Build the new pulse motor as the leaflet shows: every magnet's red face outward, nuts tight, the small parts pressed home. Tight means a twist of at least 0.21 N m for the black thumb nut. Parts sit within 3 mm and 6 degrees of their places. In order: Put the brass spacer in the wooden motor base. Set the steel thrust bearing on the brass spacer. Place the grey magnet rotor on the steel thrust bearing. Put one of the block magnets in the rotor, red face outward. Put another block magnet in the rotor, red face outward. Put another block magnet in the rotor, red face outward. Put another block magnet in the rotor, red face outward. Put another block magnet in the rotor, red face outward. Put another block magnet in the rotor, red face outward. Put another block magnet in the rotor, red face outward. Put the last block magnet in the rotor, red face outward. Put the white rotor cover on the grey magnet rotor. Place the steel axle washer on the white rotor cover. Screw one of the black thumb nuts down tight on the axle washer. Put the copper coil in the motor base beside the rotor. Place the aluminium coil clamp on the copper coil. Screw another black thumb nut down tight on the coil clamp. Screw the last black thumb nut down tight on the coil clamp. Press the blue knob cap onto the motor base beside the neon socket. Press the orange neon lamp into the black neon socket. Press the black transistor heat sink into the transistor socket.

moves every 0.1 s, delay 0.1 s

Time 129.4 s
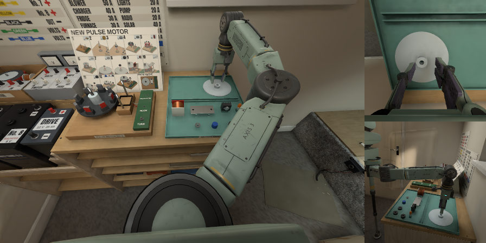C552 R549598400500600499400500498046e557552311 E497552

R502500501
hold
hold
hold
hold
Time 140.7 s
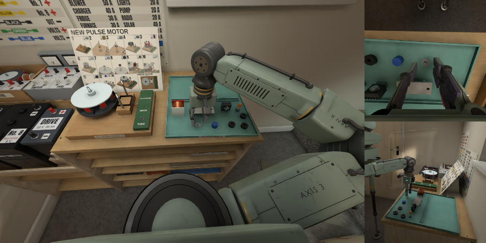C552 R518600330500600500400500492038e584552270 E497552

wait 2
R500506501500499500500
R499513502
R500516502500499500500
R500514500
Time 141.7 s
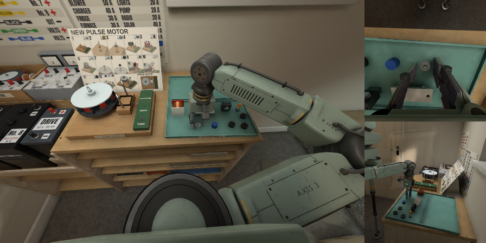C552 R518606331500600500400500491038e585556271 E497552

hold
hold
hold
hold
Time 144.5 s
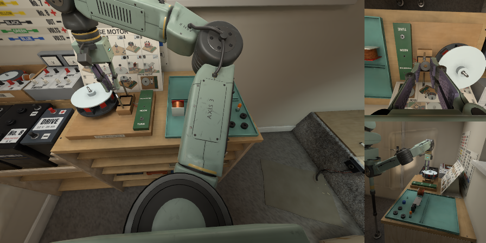C552 R433569348501600499400500491021e516531323 E497552

R453500510e453502503
R463501508e463503501
R473502507
R484504505
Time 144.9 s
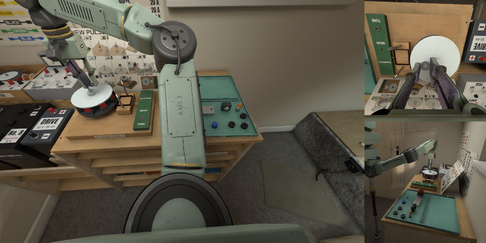C552 R412569352501600499400500491021e494532325 E497552

R491505503
R495504502
R496503501
R498502500
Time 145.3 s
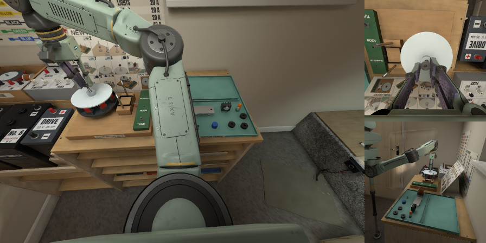C552 R406571353500600500400500491021e489534325 E497552

hold
hold
hold
hold
R500502501
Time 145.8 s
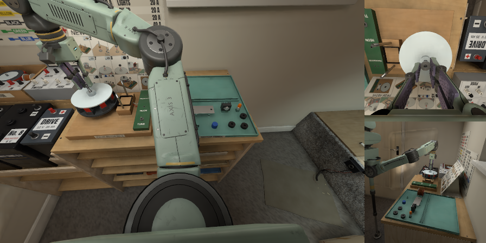C552 R406572353500600500400500491021e489534325 E497552

R500503502
R500502502
R501502502
R500505501
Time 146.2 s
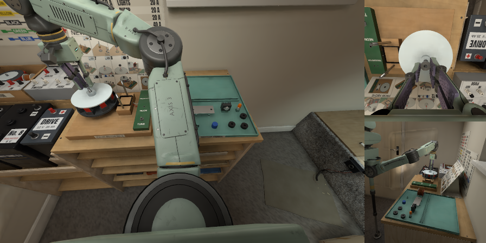C552 R406572354500600500400500491021e489535325 E497552

R500507500
R500506499
hold
hold
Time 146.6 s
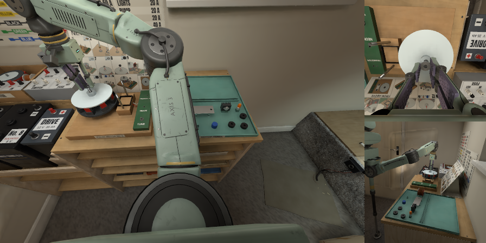C552 R406573354499600500400499491021e489535326 E497552

R499501500
R499498500
R499497500
R500497499
hold
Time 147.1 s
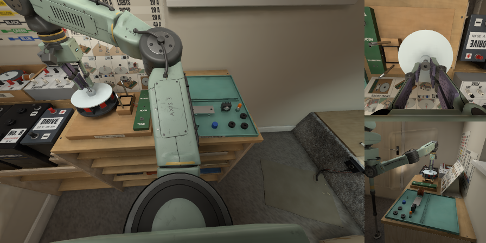C552 R406573354500600500400500491021e488535326 E497552

hold
hold
R500501500
R500502500
R501505500
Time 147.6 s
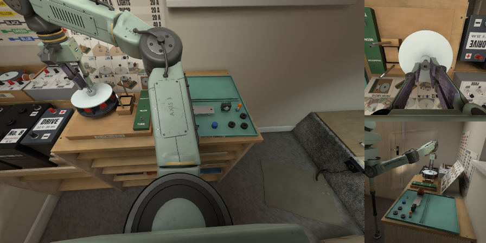C552 R406573354500600500400500491021e489535326 E497552

R501507500
R500506501
hold
hold
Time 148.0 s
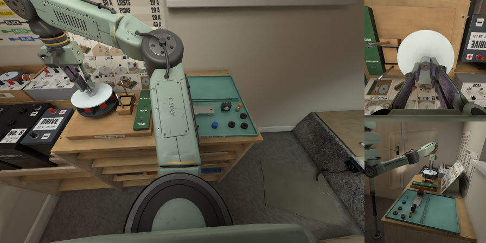C552 R406575354500600500400500491021e489536326 E497552

hold
R500504500e502498499
R501508500
R501508500
R501507500
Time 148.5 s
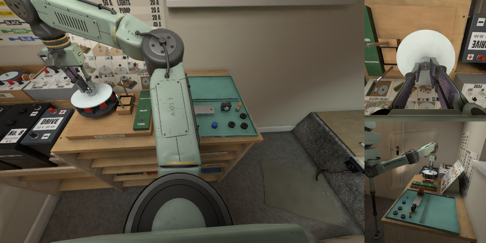C552 R406576354500600500400500491021e490536326 E497552

R501504500
R501502500500500500514
R501501500500500500511
hold
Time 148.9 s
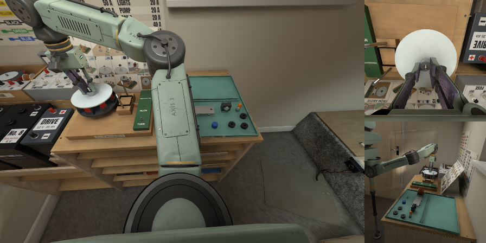C552 R406578354500600500400499491022e491537327 E497552

hold
hold
hold
R499494500
R499485500
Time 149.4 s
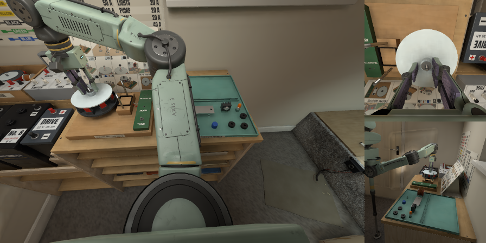C552 R407578354500600500400500491032e491537327 E497552

R501474500500499500500
R507470501500497500510
R520482499500493500500e516490497
R534497496500488499500e534495500
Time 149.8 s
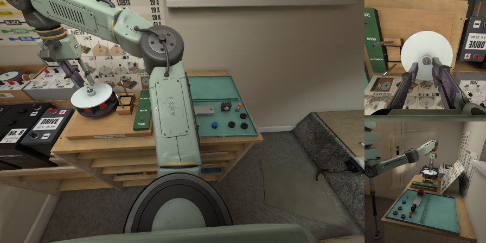C552 R408569354499600500401499489033e490534325 E497552

R548504493500484500500e551500501
R556505491500481500500e558504499
R560503490500480500500e559507496
R561503489499479499500e558509492
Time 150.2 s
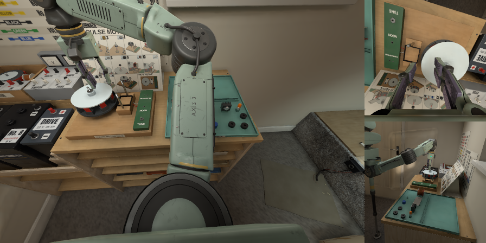C552 R427569351500600501406500467042e510533325 E497552

R561506490499479499500e556513490
R562510491499479499500e556519487
R561513492499479499500e553521484
R560516493499479499500e553512475
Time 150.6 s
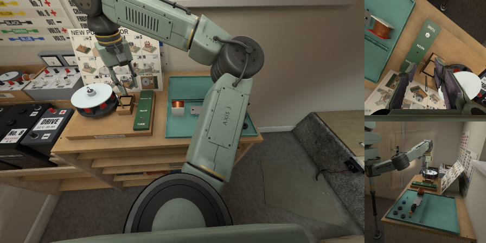C552 R453571347499600501421500439042e536539320 E497552

R560517491499479499500e553511469
R558517488499480499500e549507463
R556517489499480499500e545506460
R558517491499479499500e543506456
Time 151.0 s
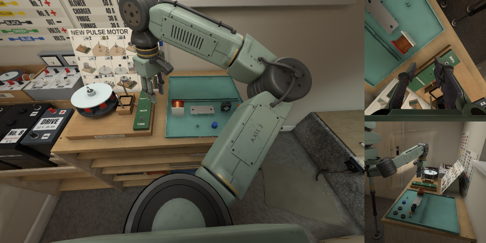C552 R479578343500600501443500418042e558544307 E497552

R560516493499479500500e539505452
R562516493499479500500e535506449
R564515491500479499500e531506447
R563515491500480499500e525503446
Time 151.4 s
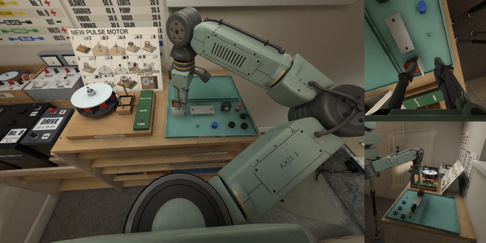C552 R505585339499600500472500404042e576547286 E497552

R561515491500480499500e520506450
R561516490500479499500e516508452
R556516489500480500500e511507456
R553515489500482499500e509510461
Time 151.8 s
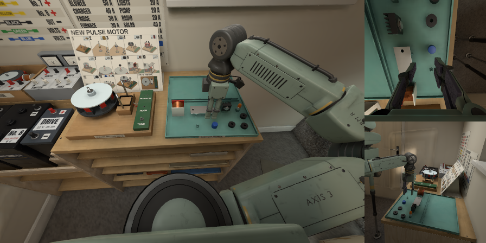C552 R532593335500600500502500400042e585550264 E497552

R540511492500486499500e505506472
R530509496500489499500e501496480
R519505499500493499500e499494489
R513502500500496499500
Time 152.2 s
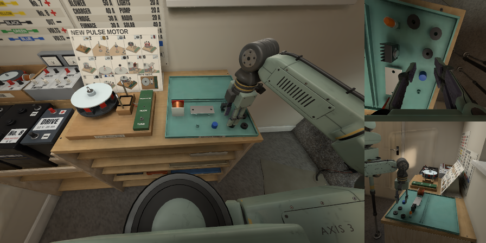C552 R551598332500600500525500403042e588552250 E497552

R508502500500497500500
R505502500500498500500
hold
hold
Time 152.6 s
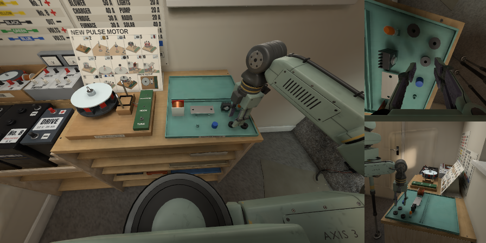C552 R555599331500600500530500404042e588552248 E497552

hold
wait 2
R499509500500501500500
R499517500500502500500
R500519500
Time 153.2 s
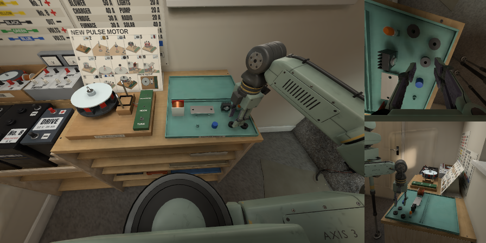C552 R555600331500600500529500404042e588553248 E497552

R500516499e501505498
R500510499
hold
hold
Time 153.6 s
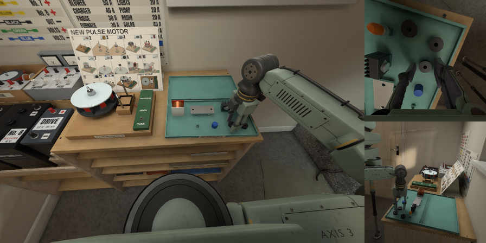C552 R555607331500600500528500404042e589556248 E497552

R500500500500500500475
hold
hold
hold
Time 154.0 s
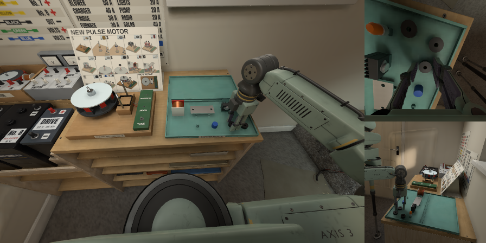C552 R555607331500600500528500404033e589556248 E497552

hold
hold
hold
hold
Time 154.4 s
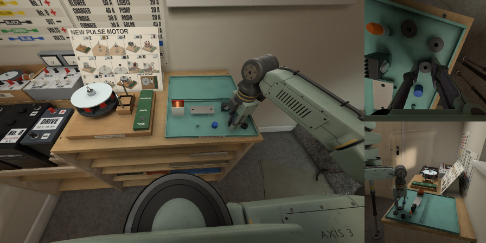C552 R555607331500600500528500404027e589556248 E497552

hold
hold
R500493500
R499484500
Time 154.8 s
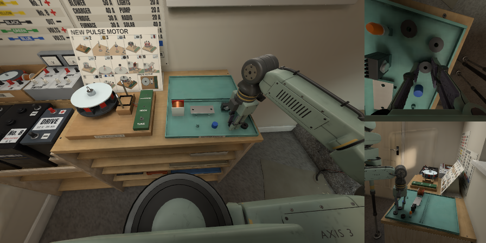C552 R555607331500600500528500404027e589556248 E497552

R494473501500497500500
R485467502500492500500e496483509
R468471504500485500500e494482519
R452480506500478500500e494488529
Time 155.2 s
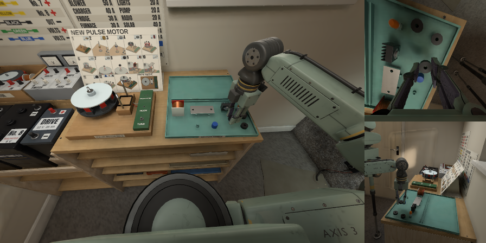C552 R550595332500600501536501407027e588552250 E497552

R443485509499474500500e492492540
R440486511499473500500e488490546
R440487510500473501500e485491546
R440488508500473501500e482492546
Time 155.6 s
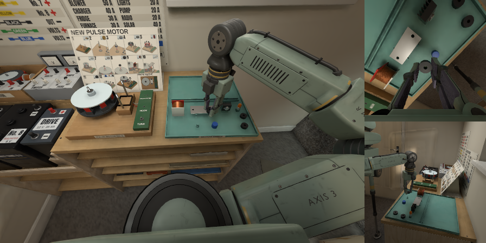C552 R525588336501600500569499427027e583546266 E497552

R442487507500472501500e478492546
R442485508500472501500e474492546
R442485509500473501500e470492546
R443486511501473500500e465493546
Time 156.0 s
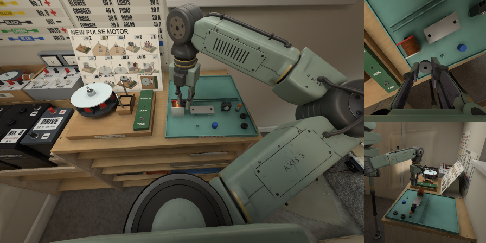C552 R500582339500600500592499462027e574542287 E497552

R442486511501472500500e461494545
R441486510500473501500e458494541
R440486509500473501500e453493538
R440487508501473501500e451494534
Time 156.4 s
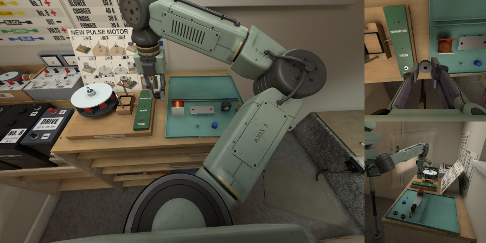C552 R474576344501600499600499503027e556538306 E497552

R440488509501473501500e449497531
R441490511500473501500e445498528
R442492511500472500500e445500523
R444492509501473501500e446500518
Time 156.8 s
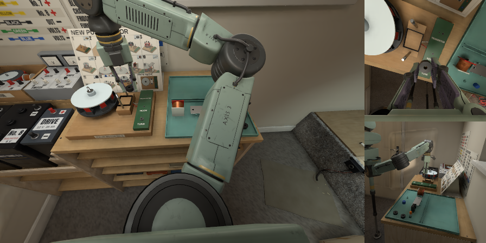C552 R448571347500600499590500543027e533536320 E497552

R442494508501473501500e444501514
R441496509501473501500e441503511
R445497509501476501500e444503506
R452498507501480501500e451502501
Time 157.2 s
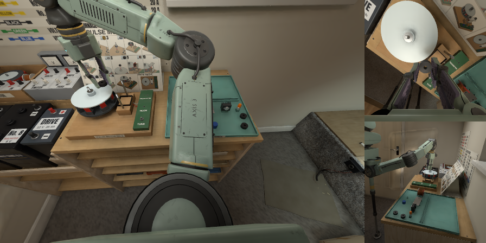C552 R422568351501600499565500576027e507537327 E497552

R462501506502484501500e462503499
R475504505502488501500e476502499
R486505504501492501500e487503500
R493505502500496500500
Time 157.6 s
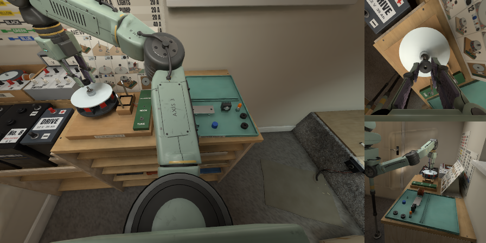C552 R407568353500600500546500589027e489538327 E497552

R496504502500498500500
R497503502500498500500
hold
hold
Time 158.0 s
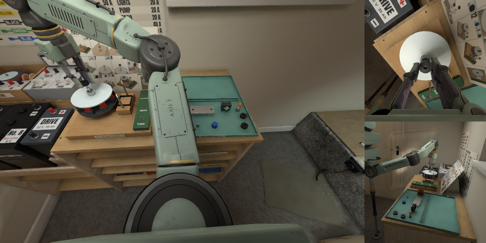C552 R405570353500600500543500590027e486539327 E497552

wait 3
R500501500
R501502500
R501504500
R501505500
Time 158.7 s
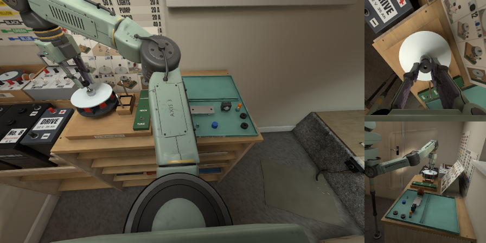C552 R406571353500600500543500590027e487539327 E497552

R501505499
R501505499
R500499501
R500496501
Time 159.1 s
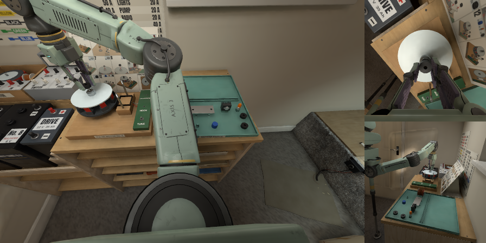C552 R406573353500600500543500590027e488541328 E497552

hold
hold
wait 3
R499499500
hold
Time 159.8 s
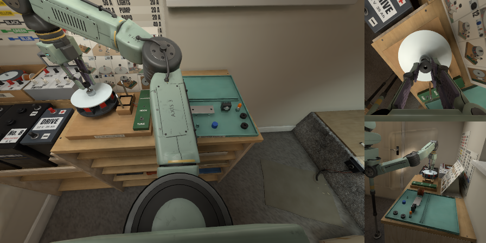C552 R406572353500600500543500590027e487540328 E497552

R500501499
R500504499
R500505500
R500506500
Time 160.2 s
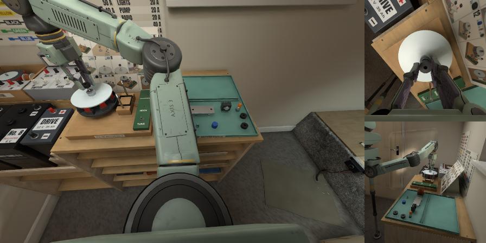C552 R406572353500600500543500590027e487541328 E497552

R500506500
R500506500
R500505500
R500504500
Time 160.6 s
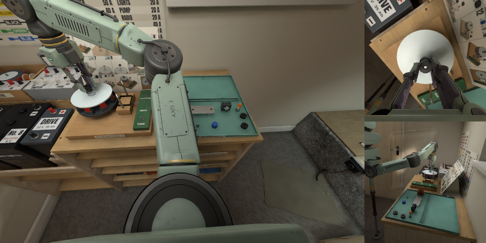C552 R406575353500600500543500590027e488542328 E497552

R500500500
hold
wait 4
R500500500500524501500
R500499500500549501500e502493498
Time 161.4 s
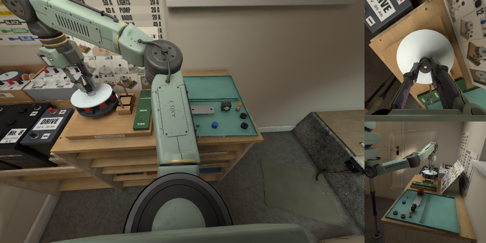C552 R406575353500600500543500590027e488542329 E497552

R500499501500559500500
R500500501500559500500e502490496
R500500501500558501500
R500500501500559500500e502490496
